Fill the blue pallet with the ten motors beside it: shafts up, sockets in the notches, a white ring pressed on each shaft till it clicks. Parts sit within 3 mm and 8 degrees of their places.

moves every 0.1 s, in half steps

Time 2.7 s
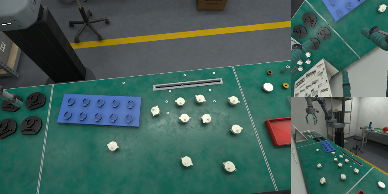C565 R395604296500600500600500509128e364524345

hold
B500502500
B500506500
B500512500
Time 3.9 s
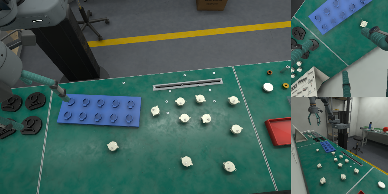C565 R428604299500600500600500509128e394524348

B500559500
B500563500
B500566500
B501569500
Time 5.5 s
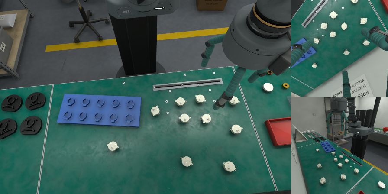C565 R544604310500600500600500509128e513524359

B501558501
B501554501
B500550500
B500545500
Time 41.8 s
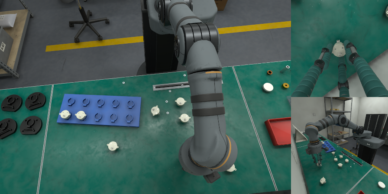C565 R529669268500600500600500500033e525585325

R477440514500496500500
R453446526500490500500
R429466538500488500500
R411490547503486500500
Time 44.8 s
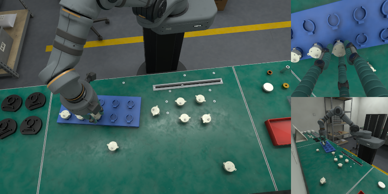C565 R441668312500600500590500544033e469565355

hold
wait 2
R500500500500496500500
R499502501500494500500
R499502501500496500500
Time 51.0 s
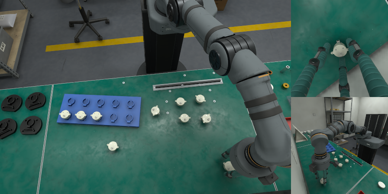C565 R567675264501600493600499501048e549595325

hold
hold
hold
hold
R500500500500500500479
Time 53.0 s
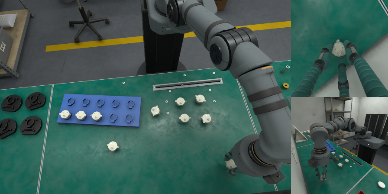C565 R566666265502600493600499501033e548591326

R454446531
R427466537501496499500
R412488540503492500500
R406498540503488500500
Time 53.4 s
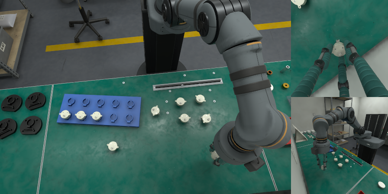C565 R550660272502600493600498505033e538574332

R406500543503488500500
R406502543501486501500
R406502540501484501500
R407502538501484501500
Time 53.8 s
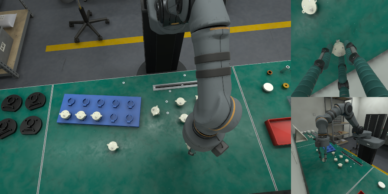C565 R530661280502600493599499516033e524565339

R408500541503484500500
R406500543501484501500
R405500541501484501500
R408500541501484501500
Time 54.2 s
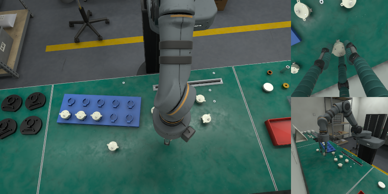C565 R510661289503600494596499528033e511559345

R406502543500484500500
R409502543500484500500
R406500540503486500500
R406498540503486500500e435496525
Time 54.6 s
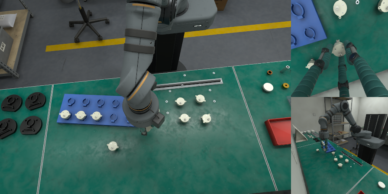C565 R489661298504600494592498539033e499557351

R405498539501486501500
R406498540500488500500
R409500540500492500500
R413500538
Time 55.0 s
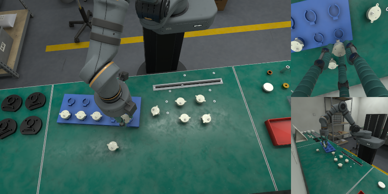C565 R470661306504600495589499546033e486556356

R419502535501498501500
R439520526
R464538516
R483538507
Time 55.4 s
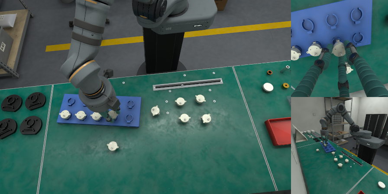C565 R458666311504600495589498547033e477558358

R494524500
R499510499
hold
hold
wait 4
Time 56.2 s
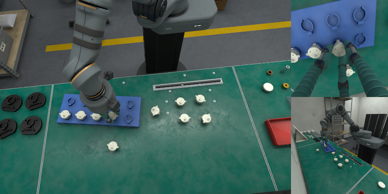C565 R458668311504600495589499546033e476560357

hold
R497502500
hold
R497502500
R497504500
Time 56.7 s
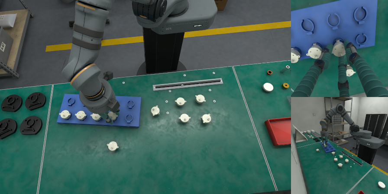C565 R457668311504600495589499546033e476560357

R497506500
R499506501
R500508500
R499510501
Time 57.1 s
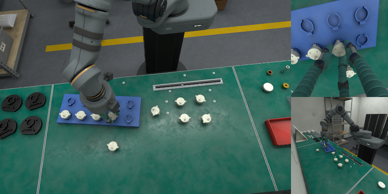C565 R457670311504600495589499546033e476560356

R499508501
R499506501
hold
hold
hold
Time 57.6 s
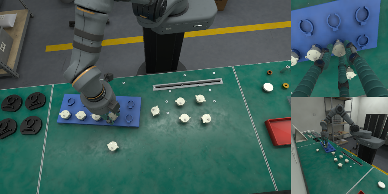C565 R457671311504600495589499546033e475561356

R497500500500500500515
hold
hold
hold
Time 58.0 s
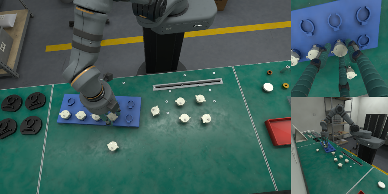C565 R457671311504600495589498546048e475561356

hold
hold
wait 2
R503492500
R503482500
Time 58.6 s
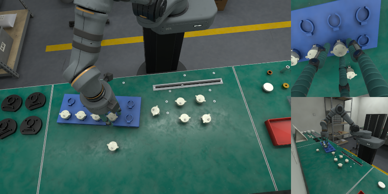C565 R457671311504600495589498546049e475561356

R501464499500504500500
R501452490501508501500
R500456460503510503500
R504474429504512504500
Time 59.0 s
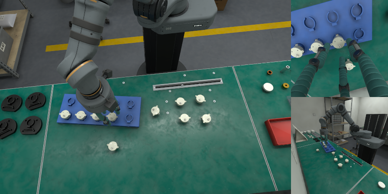C565 R457662308503600495591499542048e478559357

R505492406506514502500
R508504400504514501500
R507524410503514503500
R507542426502512504500
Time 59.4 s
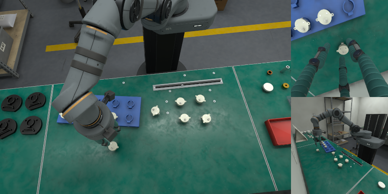C565 R459661290502600499594499534048e480573341

R503554454500508503500
R499556480499506501500
R496544496499504501500
R496530499
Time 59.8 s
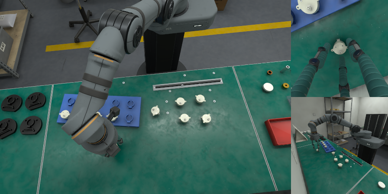C565 R459673283500600501596500528049e480583335

hold
R499506499
hold
R500500500
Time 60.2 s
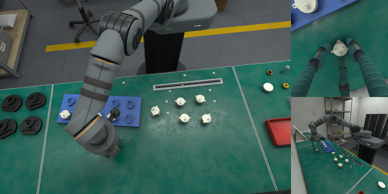C565 R459675282500600500596500528048e480584335

hold
R503502500
R503506500500498500479
hold
R501502501500500500500
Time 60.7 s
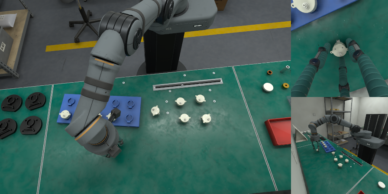C565 R459675282500600500596500529044e480584334

hold
hold
hold
hold
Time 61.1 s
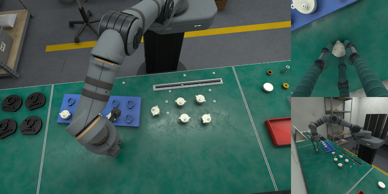C565 R459675282500600500596500528033e480583335

R500500500500500500493
R500500500500500500504
hold
hold
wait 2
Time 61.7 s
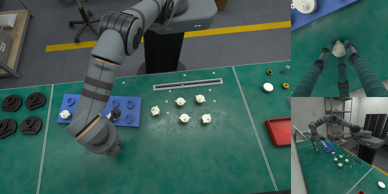C565 R459675282500600500596500528033e480583335

R500492500
R500480500
R501462499500498500500
R503448503500496500500
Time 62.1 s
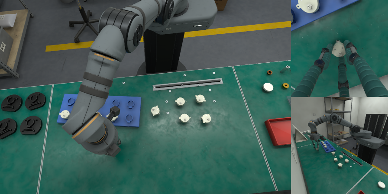C565 R459671282500600500596500529033e480582335

R513442522500492500500
R524446545500490500500
R537464570501488499500
R546484584503488500500
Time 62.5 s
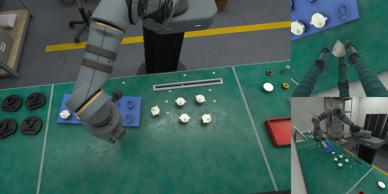C565 R465660293500600499593501537033e484568344

R548498591503488500500
R546506586503488500500
R532524563504492498500
R519540536504494498500
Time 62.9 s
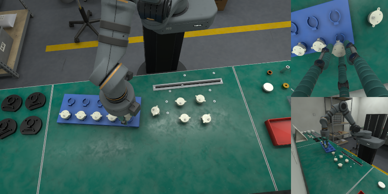C565 R473663309499600500590501543033e489556355

R509540514
R506528505
R503512503
hold
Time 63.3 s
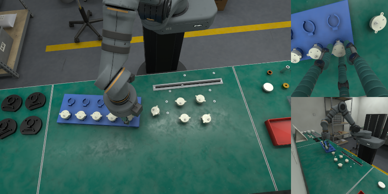C565 R474669310500600500590500544033e488558353

hold
hold
hold
hold
R499500499
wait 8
R500500503500502500500
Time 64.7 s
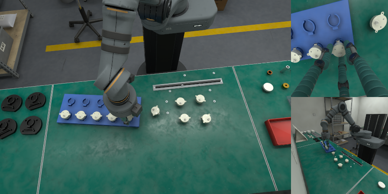C565 R474668310500600500590500544033e488558353

R500502503
R501502501500502500500
R500504500
R500504500
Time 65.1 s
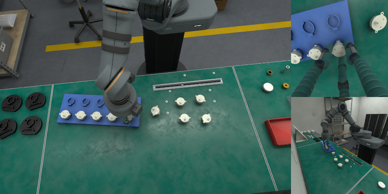C565 R474669310500600500590500543033e488558353

R499506499
R500506500
R500508500
R500508500
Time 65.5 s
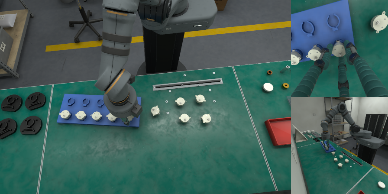C565 R474670310500600500590500543033e488558352

R500508500
hold
hold
hold
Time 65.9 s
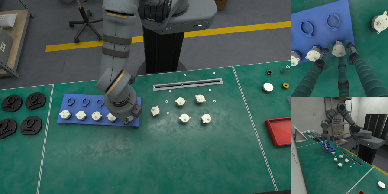C565 R474671310500600500590500543033e488559352

R500500500500500500515
R501500501
hold
hold
